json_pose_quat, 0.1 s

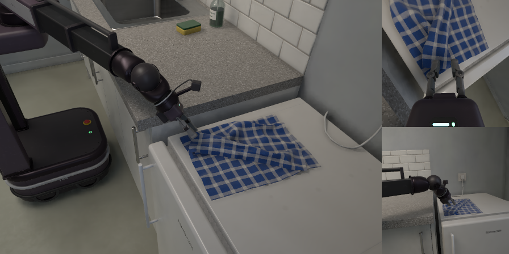R 433 -910 916, 48 -49 -73, -46 -85 27, 22. Camera 152 -1450 1473, 34 67 -66, 90 -43 3
{"arm": {"position": [0.433, -0.910, 0.916], "rotation": [0.209, 0.912, -0.180, 0.305], "gripper": 0.022}}

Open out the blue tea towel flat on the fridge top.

{"arm": {"position": [0.433, -0.913, 0.915], "rotation": [0.205, 0.920, -0.144, 0.302], "gripper": 0.017}}
